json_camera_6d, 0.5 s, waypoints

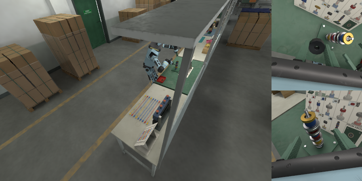R 795 -560 2324, 91 10 40, 24 67 -71, 87. L 876 -741 2393, 34 85 40, -47 52 -71, 38. Base. Camera 2272, -7 -72 -69
{"right": {"position": [0.795, -0.560, 2.324], "rotation": [0.340, -0.738, -0.583, 0.238, 0.667, -0.706], "gripper": 0.087}, "left": {"position": [0.876, -0.741, 2.393], "rotation": [0.817, -0.051, -0.575, -0.469, 0.522, -0.713], "gripper": 0.038}, "base": [0.000, 0.000, 0.000]}

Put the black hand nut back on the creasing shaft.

{"right": {"position": [0.777, -0.549, 2.307], "rotation": [0.225, -0.774, -0.593, 0.342, 0.632, -0.695], "gripper": 0.087}, "left": {"position": [0.872, -0.724, 2.375], "rotation": [0.930, -0.198, -0.310, -0.155, 0.551, -0.820], "gripper": 0.033}, "base": [-0.001, 0.000, 0.000]}
